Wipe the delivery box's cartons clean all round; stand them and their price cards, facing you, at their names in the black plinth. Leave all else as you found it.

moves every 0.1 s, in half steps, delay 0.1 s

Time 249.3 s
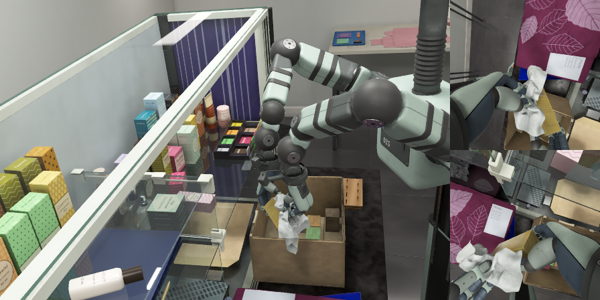C529 R518696507548566443435571528046t513509605i517568605m503568605r490568602e535607580 L525689494465577553432440542000t511465604i518457606m503459606r490462602e565598442

R519492485488440529500 L525498482543510479500
R519492487488440529500 L514498497543512483500
R521490488488440529500 L501498514543514489500
R523490490488440527500 L493494517544518493500
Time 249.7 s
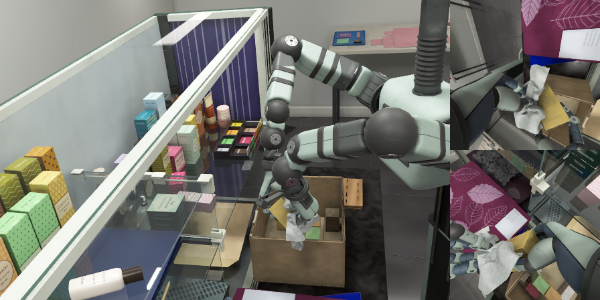C529 R522695504555574461417555487046t513509605i517568605m503568605r490568602e536605581 L528688493480560578427438529000t511465604i518457606m503459606r490462602e566606428

R522492492490444525500 L489492509540518497500
R514494495493466517500 L492494503524510500500
hold
L502498500502500500500
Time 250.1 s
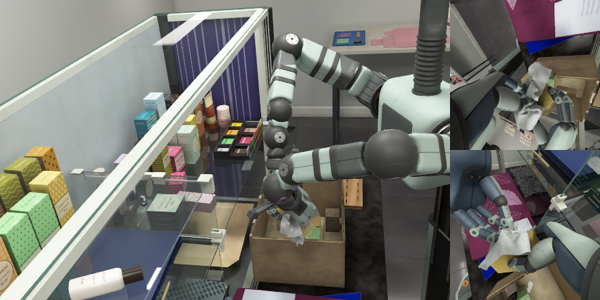C529 R525694503554579472418543462046t513509605i517568605m503568605r490568602e536604582 L526687494488544589428434523000t511465604i518457606m503459606r490462602e566612424

R502500502500500500500
R502500502
L502500502
hold
L504498504
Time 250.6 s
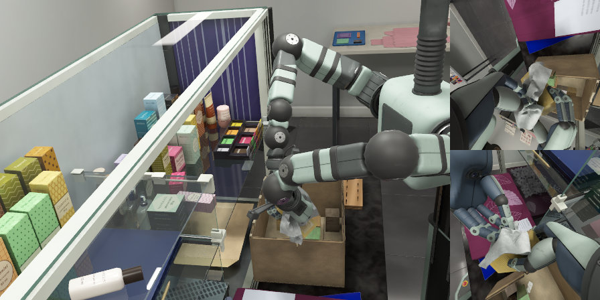C529 R525694503554579472418543462046t513509605i517568605m503568605r490568602e536604582 L526687495488543589428434522000t511465604i518457606m503459606r490462602e566612424

L504498506
hold
hold
hold
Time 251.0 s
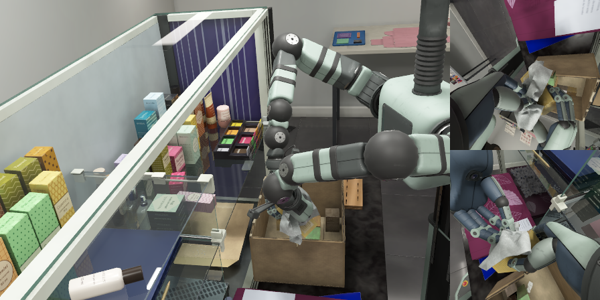C529 R525694503554579472418543462046t513509605i517568605m503568605r490568602e536604582 L526686495488543589428434522000t511465604i518457606m503459606r490462602e566612424

hold
L502502502
L502502506
L503502508
L501504508
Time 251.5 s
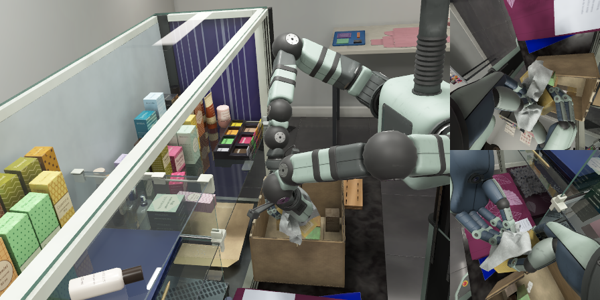C529 R525694503554579472418543462046t513509605i517568605m503568605r490568602e536604582 L526687496488543589428434522000t511465604i518457606m503459606r490462602e565613425

L501504508
L503504510500502500500
L503504508
L501504508498500500500
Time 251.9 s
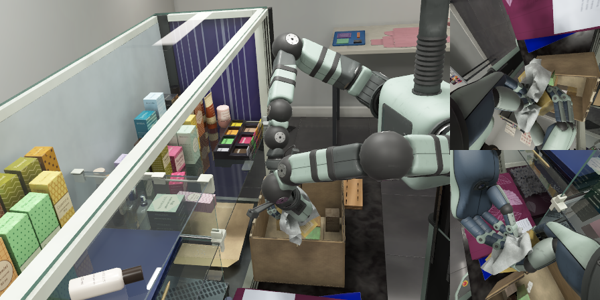C529 R525694503554579472418543462046t513509605i517568605m503568605r490568602e536604582 L526688498489543589428434523000t511465604i518457606m503459606r490462602e564613426

L501504510
L503504510
R502498500 L502496498
hold
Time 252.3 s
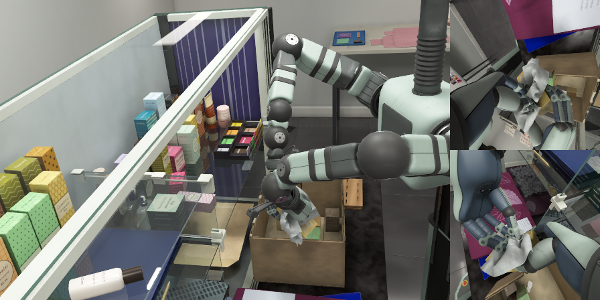C529 R525695503554579472418543462046t512509605i517568605m503568605r490569602e536604582 L526689499489544589428435523000t511465604i518457606m503459606r490462602e563613427

hold
hold
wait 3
L518518495
L533536488
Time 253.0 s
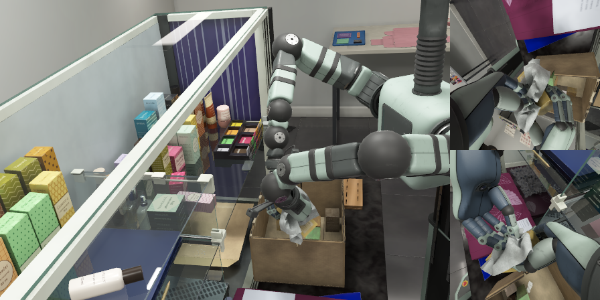C529 R525695503554579472418543462046t512509605i517568605m503568605r490569602e536604582 L526689498489544589428434523000t511465604i518457606m503459606r490462602e564614426

L537542485
L537544485
L537544485
L529536490
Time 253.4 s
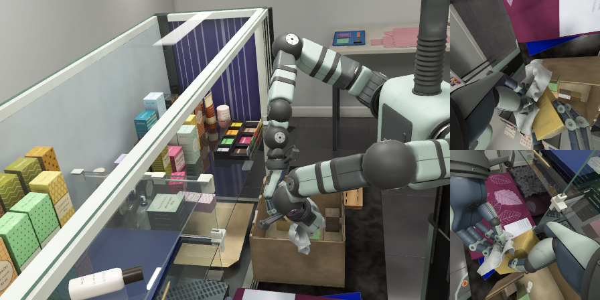C529 R525695503554579472418543462046t512509605i517568605m503568605r490568602e536604582 L533699495488544589428434523000t511465604i518457606m503459606r490462602e565618421

L504508500
L477478510
L461462515
L459460517
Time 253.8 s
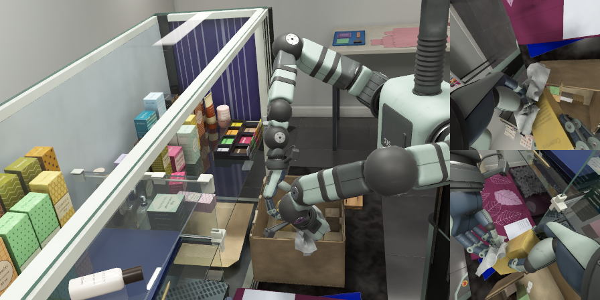C529 R525695503554579472418543462046t512509605i517568605m503568605r490568602e536604582 L532699495489544589428435523000t511465604i518457606m503459606r490462602e564617423

L461460517
L467466514
L494496504
L522526492
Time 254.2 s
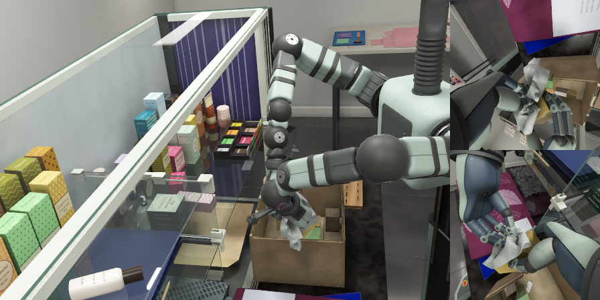C529 R525695503554579472418543463046t511509604i517568605m503568605r490569602e536604582 L524692497489544589428435524000t511465604i518457606m503459606r490462602e563615427

R504496496 L535542485
L539544483
L539544483
L533538486
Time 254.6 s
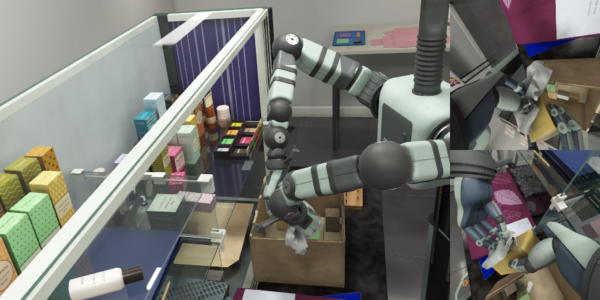C529 R525695503554579472418543462046t512509604i517568605m503568605r490568602e536604582 L531700494489544589428434523000t511465604i518457606m503459606r490462602e564619422

L506508498
L477476510
L463462517
L461462517
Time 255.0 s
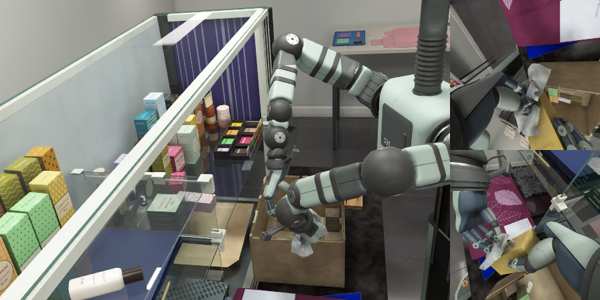C529 R525694503554579472418543462046t512509605i517568605m503568605r490568602e536604582 L530700494489544589428435523000t511465604i518457606m503459606r490462602e563618424

L461462517
L465462513
L481468493
R508496497498496504500 L500478474504500500500
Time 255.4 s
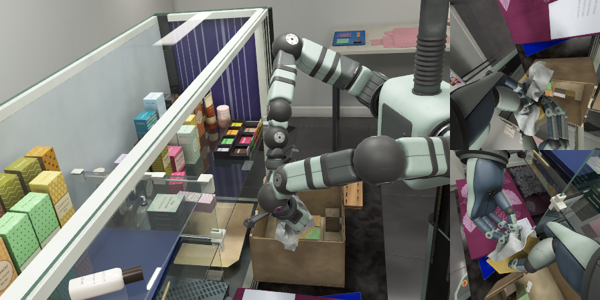C529 R525694503554579472418543462046t512509605i517568605m503568605r490568602e536604582 L522692496489544589428435523000t511465604i518457606m503459606r490462602e562615428

R518492495497472520500 L525502464520502503500
R529486490493446539500 L547526462538506505500
R535484485491434545500 L553538462545512511500
R535484487491434547500 L548536466543516517500
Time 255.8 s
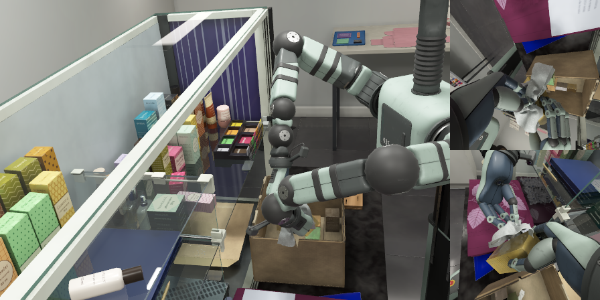C529 R529693502544588482425525439046t512509605i517568605m503568605r490568602e538601582 L528694489491526596430429512000t511465604i518457606m503459606r490462602e569623415

R535484489491434547500 L533524490540522521500
R534484494491432545500 L517508511534524526500
R534486496491432545500e503500510 L507498514528526528500
R532488496491438543500 L500494506520528529500
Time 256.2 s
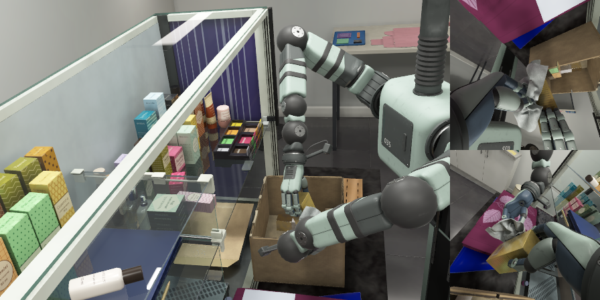C529 R535690499516598493462500408046t513509605i517568605m503568605r490568602e540599582 L534697487506497600445417500000t511465604i518457606m503459606r490462602e569630413

R522492498494462527500 L500494502511518519500
hold
hold
R502498500500500500500
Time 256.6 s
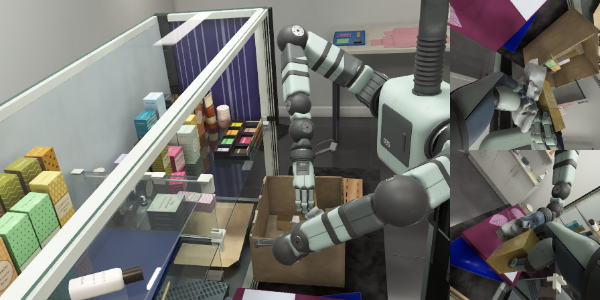C529 R538689499502600491485492401046t513509605i517568605m503568605r490568602e540599583 L534696487517490598455411499000t511465604i518457606m503459606r490462602e568630414

L502500502
hold
R502500504
hold
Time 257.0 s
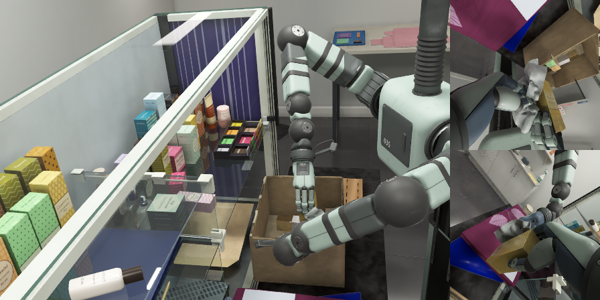C529 R538689499502600491485492401046t513509605i517568605m503568605r490568602e540599583 L534696487517490598455411499000t511465604i518457606m503459606r490462602e568630414

R502498502
hold
hold
hold
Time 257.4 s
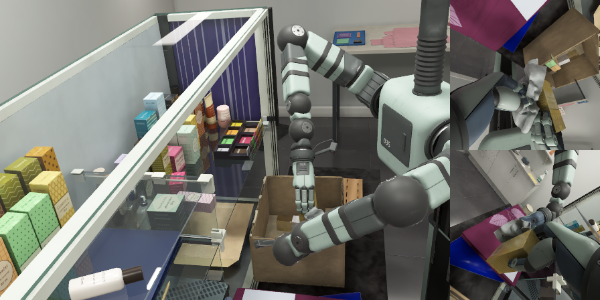C529 R538689499502600491485492401046t513509605i517568605m503568605r490568602e540599584 L534696487517490598454411499000t511465604i518457606m503459606r490462602e568630414

hold
L502498502
L502498504
L503498508
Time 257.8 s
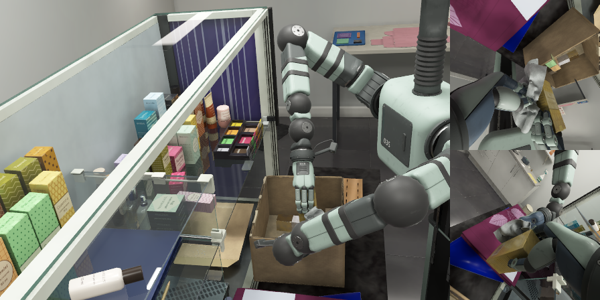C529 R538689499502600491485492401046t513509605i517568605m503568605r490568602e540599584 L534696487517490598454411499000t511465604i518457606m503459606r490462602e568630414

L505498512
L505498512
L503498512
L503498512
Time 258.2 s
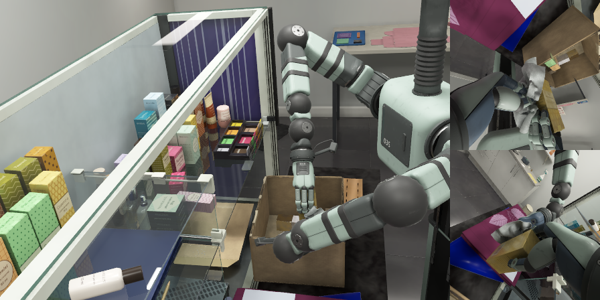C529 R538689499502600491485492401046t513509605i517568605m503568605r490568602e540599584 L535696489517490598454411499000t511465604i518457606m503459606r490462602e567630415

L505498510
L505498510
L505496512
L502498500
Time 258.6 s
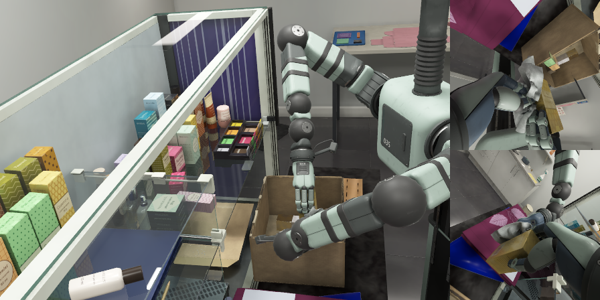C529 R538689499502600492485492401046t513509604i517567605m503567605r490568602e540599584 L535696491517491598454411499000t511465604i518457606m503459606r490462602e567630415

R502498500
hold
hold
hold
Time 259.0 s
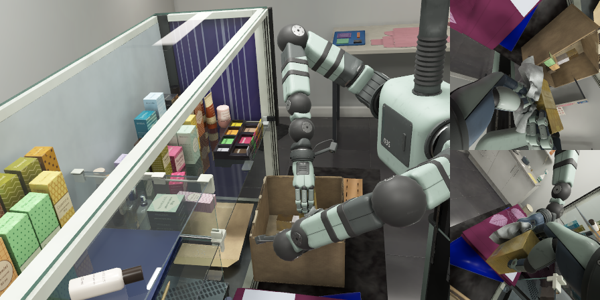C529 R538689499502600491485492401046t512508604i517567605m503567605r490567602e540599584 L535696491517490598454411499000t511465604i518457606m503459606r490462602e567630415

hold
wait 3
L491516509498502500500
L481530513
L501528510
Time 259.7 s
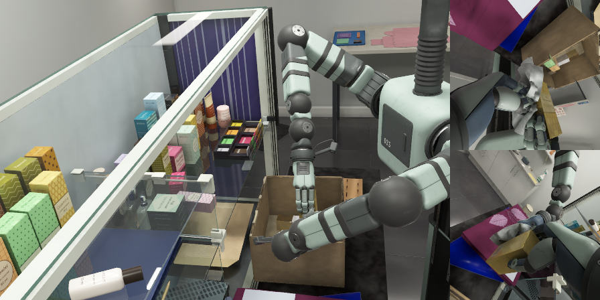C529 R538689499502600492485492401046t513508604i517567605m503567605r490567602e540599584 L533699492518491598454411500000t511465604i518457606m503459606r490462602e564632418

L528518502500500502500
L542512497
L540510497
L512508503
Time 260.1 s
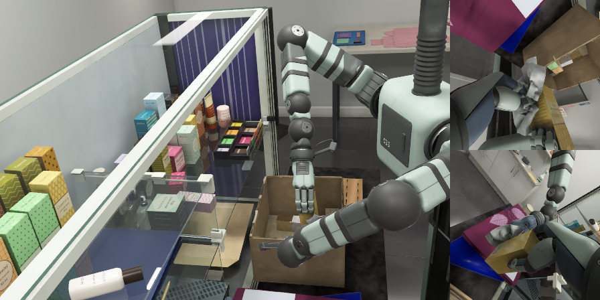C529 R538689499502600492485492401046t513508604i517567605m503567605r490567602e540599584 L539703491518491598455411500000t511465604i518457606m503459606r490462602e566633415

L480504507
L465502511
L469500510
L496490506
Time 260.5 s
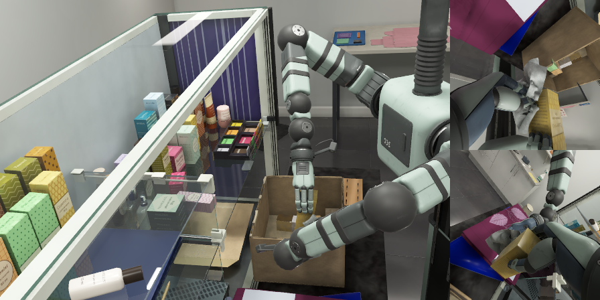C529 R538689500502600492485492401046t512508604i517567605m503567605r490567602e541599584 L533704492518491598455411501000t511465604i518457606m503459606r490462602e563635418

Rt503535491i500480496m500489498r500496499 L524478498
L536472495
L534472496
L506476502
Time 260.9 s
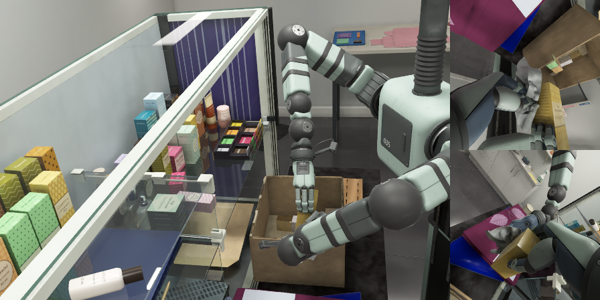C529 R538688499502600492485492401046t513508604i517567605m503566605r490566602e541598584 L539700491518492598455411501000t511464604i518457606m503459606r490462602e567631414

L477480508
L463484509
L464486507
L477490490
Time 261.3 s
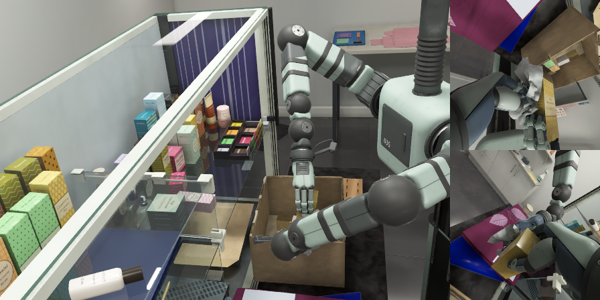C529 R538689499502600492485492401046t513508604i517567605m503566605r490566602e540599584 L532697492518491598455411501000t511465604i518457606m503459606r490462602e565631417

R506498500500496502500 L490496473504502504500
R512502503503480512500 L495502480520518527500
R517504507504460522500 L496504500538534549500
R517506509504452526500 L493502509539544561500
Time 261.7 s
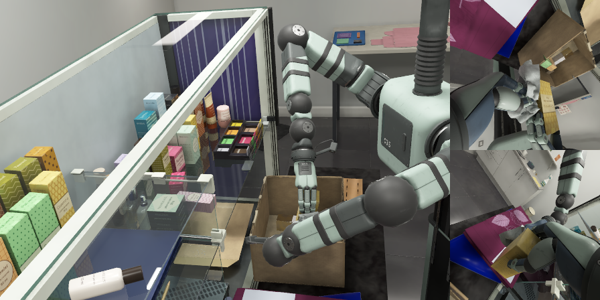C529 R540689500494600493501493400046t513508604i517567605m503566605r490566602e541598583 L530696488534482592472404491000t511465604i518457606m503459606r490462602e563633419

R517506511504452526500 L493496511533546566500
R519506511504452526500 L505478518523546569500
R521506511504452526500 L518460527515548571500
R521506511504452528500 L522452530505548574500
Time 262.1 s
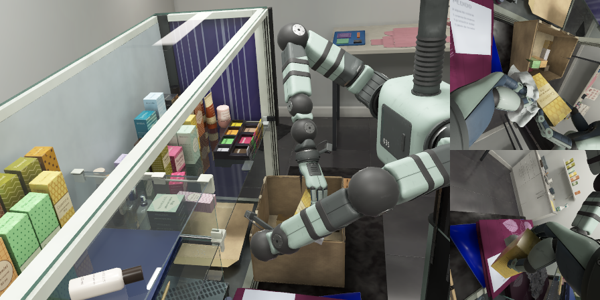C529 R542691502478597491539500408046t513508604i517567605m503566605r490566602e541597581 L532693491572494569517405474000t511464604i518457606m503459606r490462602e559626428

R519506511504456526500 L522456528499542568500
R512502505503472514500 L513472519497526542500
hold
hold
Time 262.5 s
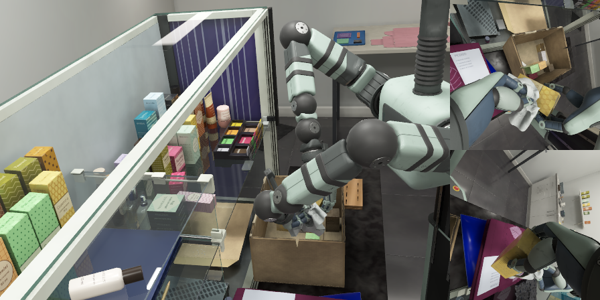C529 R545692503469594487557507418046t513508604i517567605m503566605r490566602e542596579 L535687495582520553541415468000t511465604i518457606m503459606r490462602e560611435

R498500498 L500500496500500500500
R502500500500500502500
R504498502
hold
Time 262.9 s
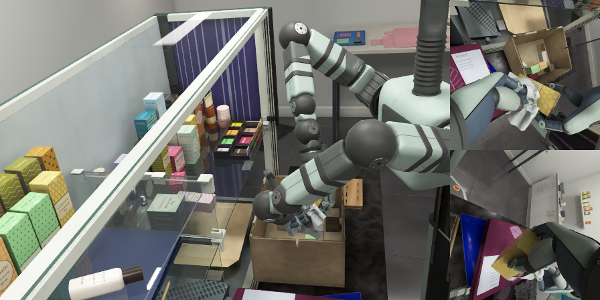C529 R544692503468594487557508418046t513508604i517567605m503566605r490566602e542595579 L535688494582520553541415468000t511465604i518457606m503459606r490462602e560611435

hold
hold
hold
L502498500
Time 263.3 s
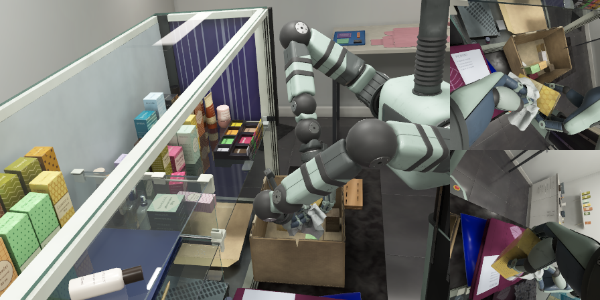C529 R544692503468594487557508418046t513508604i517567605m503566605r490566602e542595579 L535688494582520553541415468000t511465604i518457606m503459606r490462602e560611435

hold
hold
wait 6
L504500502
L506500504
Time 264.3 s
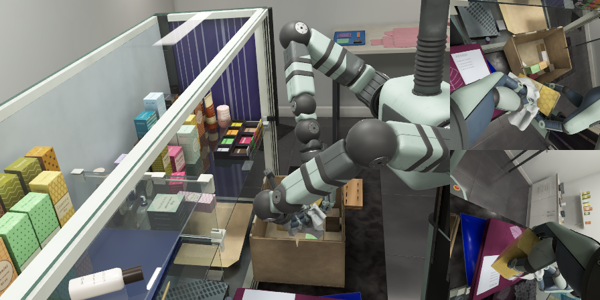C529 R544692503468594487557508418046t513508604i517567605m503566605r490566602e542595579 L535687494582520553541415468000t511465604i518458606m503459606r490462602e560611435

L508500505
L510502505
L512502505
L510502505
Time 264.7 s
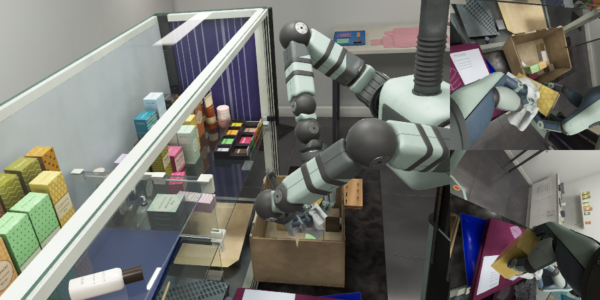C529 R544692503468594487557508418046t513508604i517567605m503566605r490566602e542595579 L536688495582520553541415468000t511465604i518458606m503459606r490462602e560611435

L510502505
L511502507
L511502507
R502498500 L502498500
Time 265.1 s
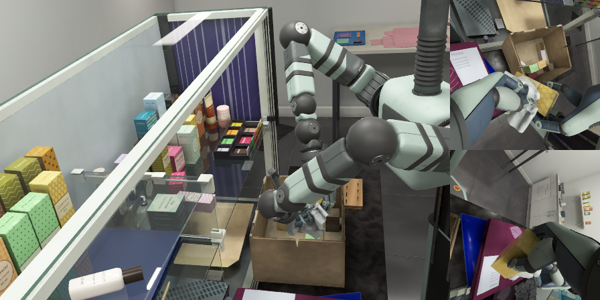C529 R545692503469594487557508418046t514508604i517567605m503566605r490566602e542595579 L538689496582520553541415468000t511465604i518458606m503459606r490462602e560610436

hold
hold
hold
hold
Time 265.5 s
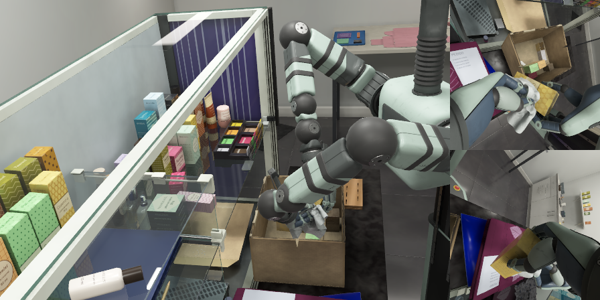C529 R544692503468594487557508418046t514508605i517567605m503566605r490566602e542595579 L537688496582520553541415468000t511465604i518458606m503459606r490462602e560610436

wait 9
L496520504
L490540507
L486550507
L489550509
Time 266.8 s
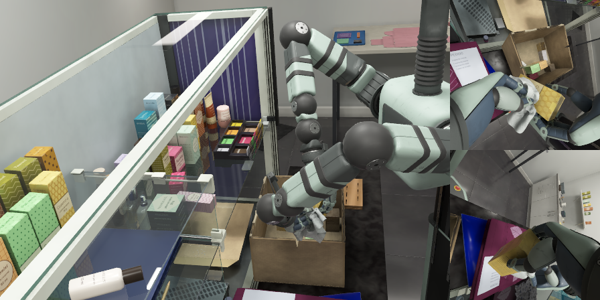C529 R545692503469594487557508418046t515508605i517567605m503566606r490566602e542595579 L535694497582520553541415468000t511465604i518458606m503459606r490462602e557616438

L491550509
L491542509500500500500
L500506506
L512468503
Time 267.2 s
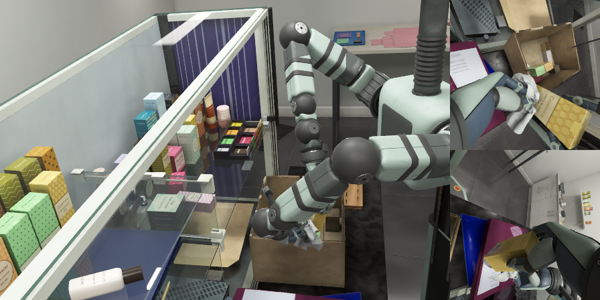C529 R544692503469594487557508418045t515508605i517567605m503566606r490566602e542595579 L533704498583519553540414468000t511465604i518458606m503459606r490462602e554623440

L516450503
L518448505
L518448505
L514456503
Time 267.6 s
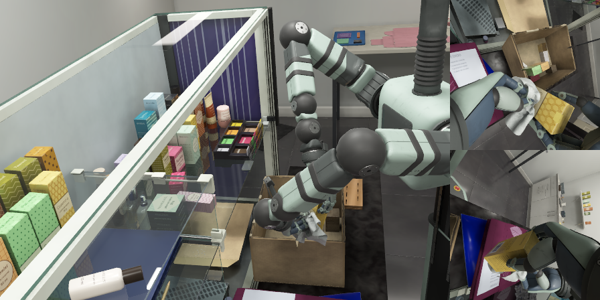C529 R545692503469594487557508418046t515508604i517567605m503566606r490566602e542595579 L535693499582520553541415468000t511465604i518458606m503459606r490462602e558614438

L504490504
L492530507
L486548507
L484550507
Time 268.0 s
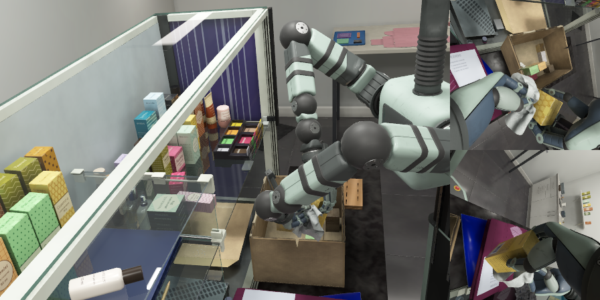C529 R545692503469594487557508418046t516508605i517567605m503566606r490566602e542595579 L534694500582519553541415468000t511465604i518458605m503459606r490462602e556617439

L486550507
L490542507
L500506504
L512468503
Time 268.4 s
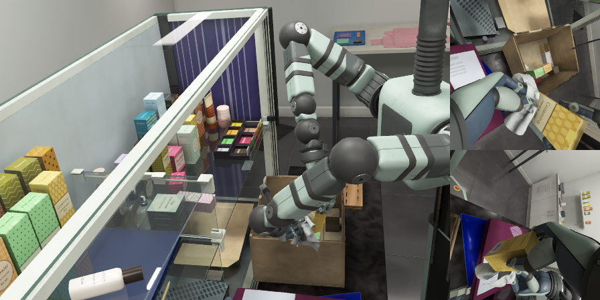C529 R544692503469594487557508418046t516508605i517567605m503566606r490566602e542595579 L531703501583519553540414468000t511465604i518458605m503459606r490462602e553623441

L516450503
L518448503
L516450503
L512452501
